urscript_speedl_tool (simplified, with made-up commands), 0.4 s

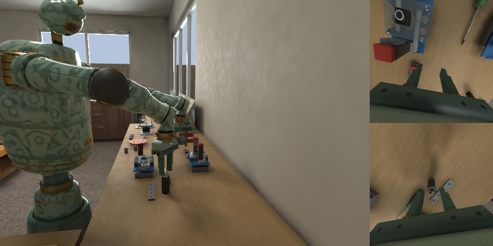R -69 341 796, 0 100 0, -49 0 -87, 40. L -20 339 1130, 0 100 -1, -99 0 -15, 44. Base. Camera 1216, 0 20 98, 100 -1 0

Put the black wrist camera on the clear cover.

right: speedl(in_tool([0.000, 0.000, 0.000, 0.00, 0.00, 0.00]), a=5)
right: rq_move(163)
left: speedl(in_tool([-0.207, -0.105, 0.057, 0.01, 0.00, 0.00]), a=5)
left: rq_move(157)
set_base([0.000, 0.000, 0.000])
